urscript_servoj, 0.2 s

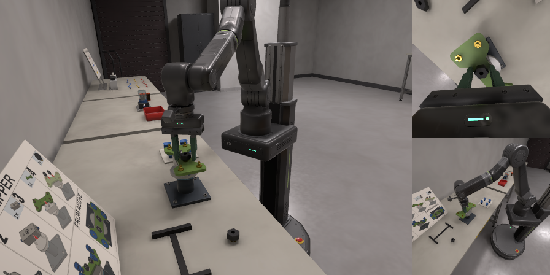R joints -19 44 69 0 67 168, 628 122 1000, 0 0 -100, 51 -86 0, 39. Torso joints 487. Base. Camera 1111 656 1323, -69 -64 -35, -67 74 -5
servoj([-0.3231, 0.7718, 1.1984, 0.0006, 1.1749, 2.9312])
rq_move(165)
set_torso([0.487])
set_base([0.000, 0.000, 0.0000])

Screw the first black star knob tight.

servoj([-0.3228, 0.7709, 1.2000, -0.0018, 1.1752, 2.5654])
set_base([0.000, 0.000, 0.0003])
